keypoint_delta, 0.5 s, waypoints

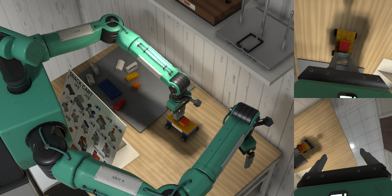R 237 1259 762, 0 100 0, 43 0 -91, 110. L 48 1479 1098, 0 100 0, -72 0 -70, 31. Base. Camera 1580, -5 78 63, 100 6 0

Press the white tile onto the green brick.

R500500500 L501503499523500523478500479 B500500500
